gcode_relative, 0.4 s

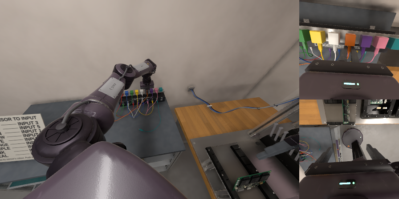R 294 -131 1300, 0 0 -100, -56 -83 0, 110. L 599 525 939, 6 7 -100, 78 -62 0, 11. Base. Head 42 45. Camera 117 57 1533, 52 47 -71, 67 -74 0

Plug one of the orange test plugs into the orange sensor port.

T1 G91 G1 X-0.3 Y-0.2 Z0.1
T2 G91 G1 X-0.8 Y-0.8 Z0.1 A-0.2 B0.0 C-0.1 S29.5
M100 (base) -0.2 -0.2 0.0
